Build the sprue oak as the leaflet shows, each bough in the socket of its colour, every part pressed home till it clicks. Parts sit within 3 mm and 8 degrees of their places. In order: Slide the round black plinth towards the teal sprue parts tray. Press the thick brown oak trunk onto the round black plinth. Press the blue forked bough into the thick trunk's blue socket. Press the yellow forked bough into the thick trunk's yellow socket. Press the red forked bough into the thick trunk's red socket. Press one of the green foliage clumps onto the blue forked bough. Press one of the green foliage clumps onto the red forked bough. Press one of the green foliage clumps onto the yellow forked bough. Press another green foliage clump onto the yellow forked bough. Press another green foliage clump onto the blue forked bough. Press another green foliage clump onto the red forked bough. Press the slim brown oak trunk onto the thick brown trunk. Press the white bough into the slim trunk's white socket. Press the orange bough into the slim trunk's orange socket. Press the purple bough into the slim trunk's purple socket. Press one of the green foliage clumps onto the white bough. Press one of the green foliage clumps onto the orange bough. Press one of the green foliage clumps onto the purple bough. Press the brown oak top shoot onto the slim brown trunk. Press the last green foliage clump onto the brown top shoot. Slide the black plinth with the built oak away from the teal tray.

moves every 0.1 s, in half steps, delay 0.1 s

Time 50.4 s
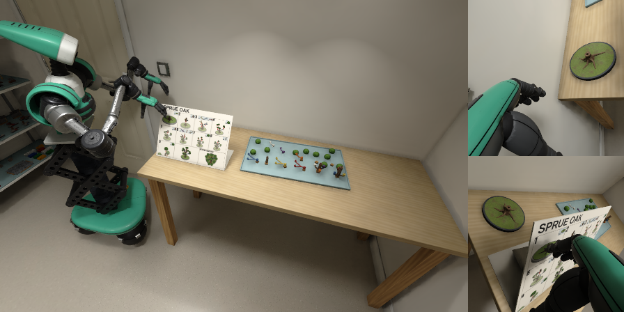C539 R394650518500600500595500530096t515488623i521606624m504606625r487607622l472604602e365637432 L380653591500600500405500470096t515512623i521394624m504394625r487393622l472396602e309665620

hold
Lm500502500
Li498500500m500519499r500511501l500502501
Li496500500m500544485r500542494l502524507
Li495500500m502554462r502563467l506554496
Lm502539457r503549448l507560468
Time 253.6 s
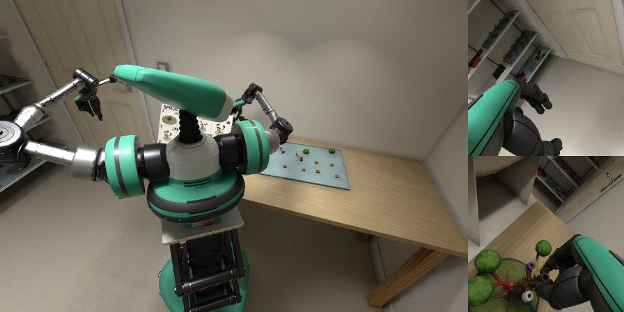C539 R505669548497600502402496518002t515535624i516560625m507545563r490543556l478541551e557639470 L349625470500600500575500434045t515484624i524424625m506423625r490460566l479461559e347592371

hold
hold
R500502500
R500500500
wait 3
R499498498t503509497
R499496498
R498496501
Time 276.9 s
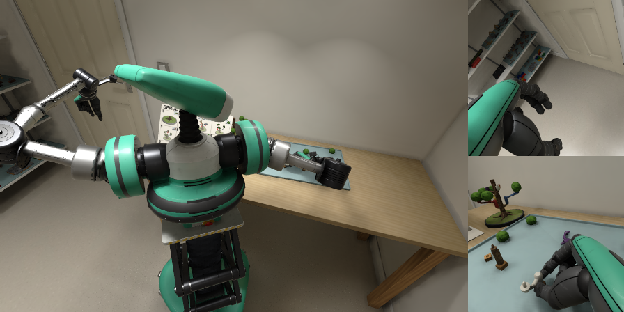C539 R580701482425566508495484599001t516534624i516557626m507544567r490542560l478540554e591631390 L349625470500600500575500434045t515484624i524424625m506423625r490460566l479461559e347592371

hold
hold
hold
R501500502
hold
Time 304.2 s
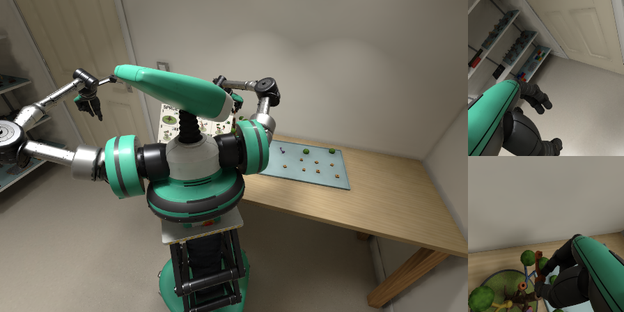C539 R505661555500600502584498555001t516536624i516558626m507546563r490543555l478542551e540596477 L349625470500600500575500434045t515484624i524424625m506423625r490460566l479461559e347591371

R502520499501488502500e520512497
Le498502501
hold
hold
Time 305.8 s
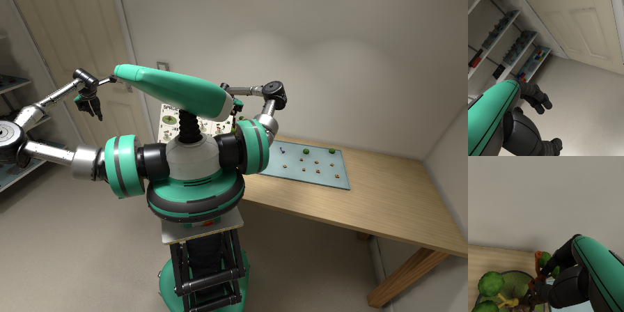C539 R504665554499600505571497571001t516535624i516558625m507546563r490543555l478542551e546598475 L349626470500600500575500434045t515484624i524424625m506423625r490460566l479461559e347592371

R503504500498492501500
R503508500
R500508500
R500508500
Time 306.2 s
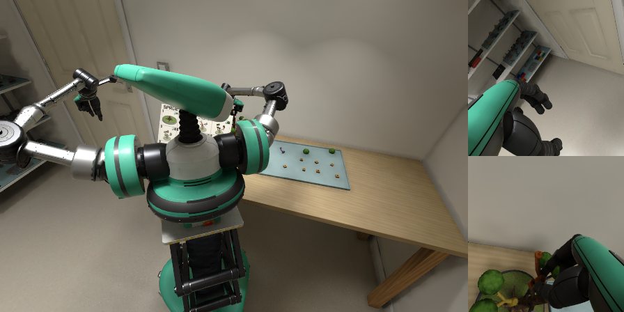C539 R504666555499600504568498574001t516535624i516558625m507546563r490543555l478542551e547599475 L349625470500600500575500434045t515484624i524424625m506423625r490460566l479461559e347592371

R500506500
R500504500
hold
hold
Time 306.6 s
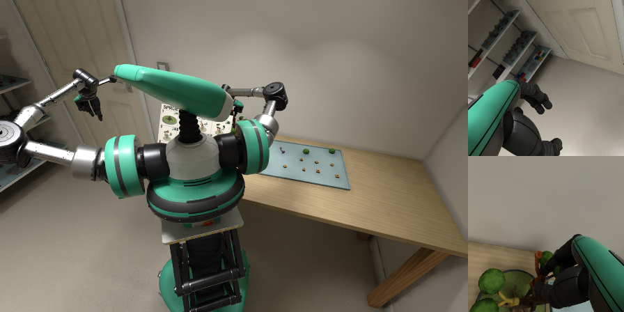C539 R504668555499600505568498573001t516535624i516558625m507546563r490543555l478542551e547599475 L349625470500600500575500434045t515484624i524424625m506423625r490460566l479461559e347592371

hold
hold
R500502500
R500504500501504502500
R500508500500506500500
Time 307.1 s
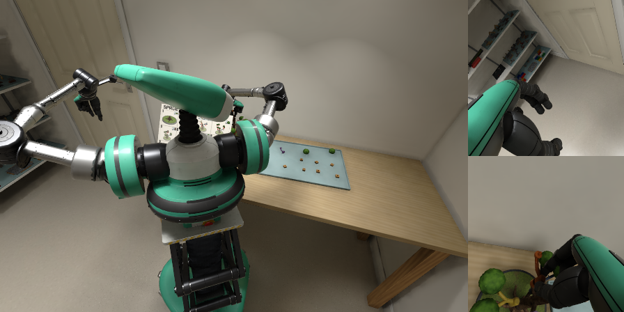C539 R504668555498600505568498573001t516535624i516558625m507546563r490543555l478542551e547599475 L349625470500600500575500434045t515484624i524424625m506423625r490460566l479461559e347592371

R500508500
R500508500
R502508499t499510496
R502508499
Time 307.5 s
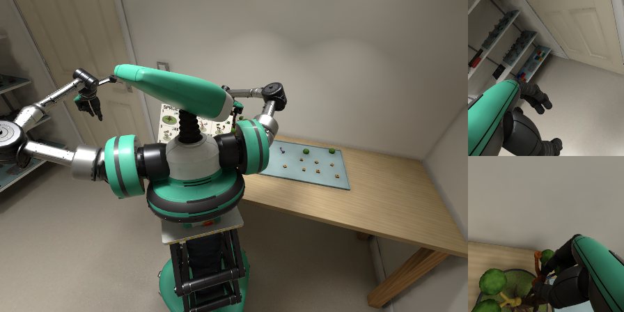C539 R504669555499600505570497572001t516535624i516558625m507546563r490543555l478542551e546600476 L349625470500600500575500434045t515484624i524424625m506423625r490460566l479461559e347592371

hold
R500506500500500500500
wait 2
R502502499
R503500500
hold
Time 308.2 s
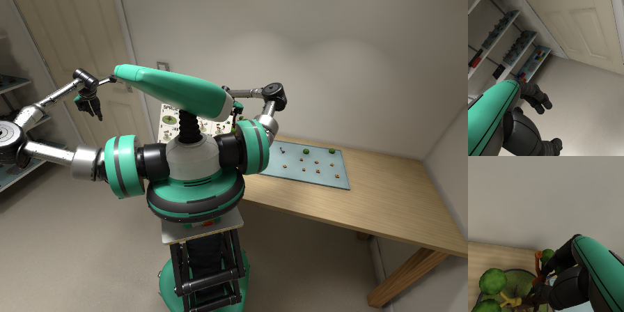C539 R504670555499600505570497572001t515535624i516558625m507546563r490543555l478542551e546600476 L349625470500600500575500434045t515484624i524424625m506423625r490460566l479461559e347592371

R500500500
hold
hold
R500498500
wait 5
R500498500
hold
hold
hold
hold
Rt500508498i501493498
Rt500503499i500498499
Rt500499500i500501500
Rt500499500i500501500
Rt500498500i500501500
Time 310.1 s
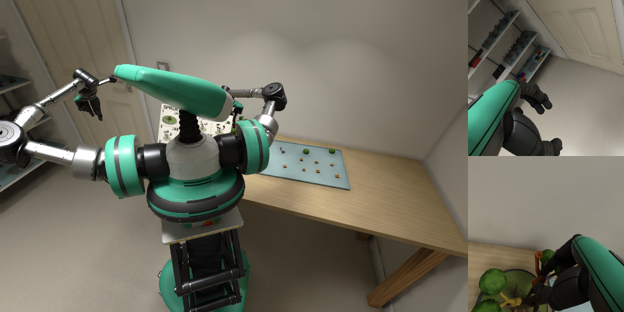C539 R504669555499600505570497572004t515533624i516559625m507546563r490543555l478542551e546600476 L349625470500600500575500434045t515484624i524424625m506423625r490460566l479461559e347592371

Rt500498500i500502500
Rt500495500i499506500m500500502r500499501l500499501
Rt500494500i499508500m500501504r500497503
Rt500495500m500499505r500500505l501498505
Rt500497500i500504500m499498507r500499504l501499504
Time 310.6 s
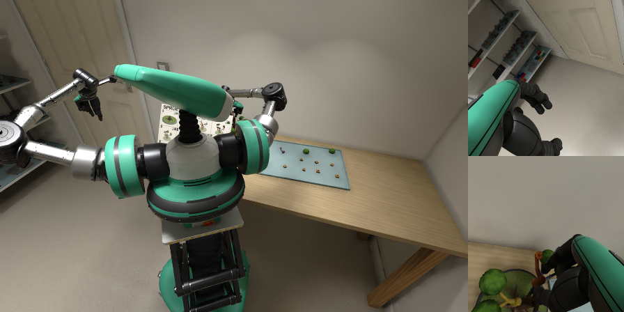C539 R504669555499600505570497572014t515527624i515566625m507546566r490541558l478541552e546600476 L349625470500600500575500434045t515484624i524424625m506423625r490460566l479461559e347592371

Rr500499507
Rm500499504r500499505l501499503
Rm500500502r500500504
Rm500500502l500499502
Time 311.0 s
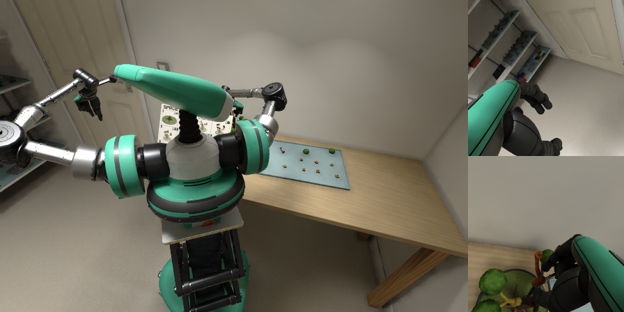C539 R504669555499600505570497572016t515525624i515569625m506543573r490540565l479539558e546600476 L349625470500600500575500434045t515484624i524424625m506423625r490460566l479461559e347592371

R502496499l500500502
R502482499
R503464498500502500500
R523448490500514500500
R547444479500528500500
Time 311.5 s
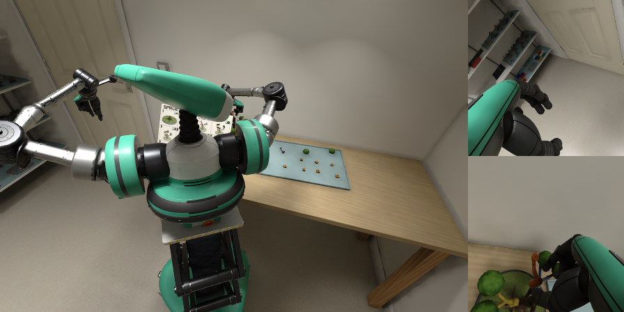C539 R505665554499600505571497571016t515525624i515569625m506543574r490540566l479539559e548598474 L349626470500600500575500434045t515484624i524424625m506423625r490460566l479461559e347592371

R580456466500540500500
R605478456497548500500e551490471
R622496451497556500500e552496469
R623506450497558500500e554506468
